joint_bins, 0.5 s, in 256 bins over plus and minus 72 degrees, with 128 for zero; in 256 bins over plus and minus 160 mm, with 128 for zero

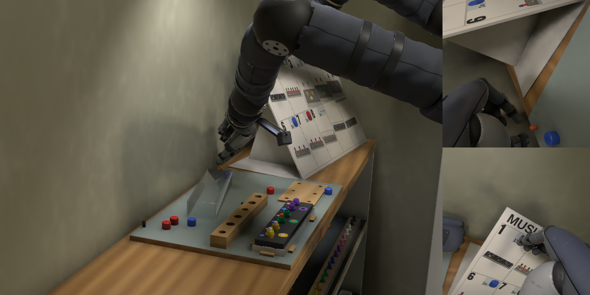R joints 106 9 -75 86 -112 99 -107, 551 46 259, 0 0 -100, 100 0 0, 96, tips 15 -12 123, 21 106 124, 4 106 125, -13 107 122, -28 104 102. L joints -62 141 39 98 66 -9 1, 644 176 45, 56 14 -82, -31 95 -4, 5, tips 15 -33 124, 16 -61 125, 6 -44 74, -10 -40 66, -21 -39 59. Torso joints 579. Camera -274 1198 446, 65 -71 -27, -74 -68 3

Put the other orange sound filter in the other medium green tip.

128 128 128 128 128 128 128 255 128 128 128 128 128 128 128 128 128 128 128 128 128 128 128 126 128 129 127 127 128 128 14 128 128 128 128 128 128 128 128 128 128 128 128 128 128 128 128
